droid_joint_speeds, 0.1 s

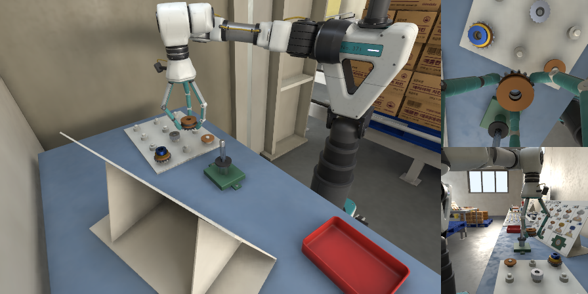R joints 109 67 -88 121 102 -100 -110, 507 -320 132, 0 0 -100, -97 26 0, 50, tips 0 -30 198, 27 16 199, -28 16 199. Torso joints 280. Base. Camera 886 230 490, -56 -60 -57, -71 71 -6

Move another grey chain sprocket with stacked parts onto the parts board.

[-0.32, 0.16, -0.16, 0.02, -0.35, 0.32, -0.17, 0.80, 0.000, 0.000, 0.000, 0.000, 0.000, 0.000, 0.000, 0.000, 0.000, 0.000, 0.000, 0.000, 0.00]
